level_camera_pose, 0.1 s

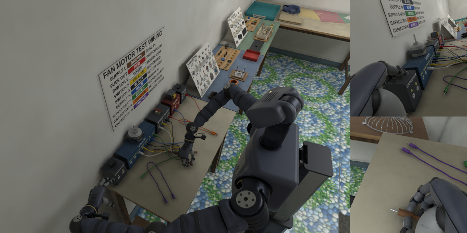R 104 1155 762, 29 91 -30, -71 0 -70, 1, tips 17 34 107, 18 56 109, 6 44 67, -10 42 60, -21 41 54. L -283 1013 511, 36 80 48, 13 47 -87, 96, tips 15 12 123, 21 -106 124, 4 -106 125, -13 -107 122, -28 -104 102. Camera 1166, 1 70 71, 100 -1 0
R526789440529591470429500430001t500500500i500500500m500500500r500500500l500500500 L429753378536580548513547413096t500500500i500500500m500500500r500500500l500500500

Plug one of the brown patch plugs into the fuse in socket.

R527787441531591471431500427000t500503499i500497498
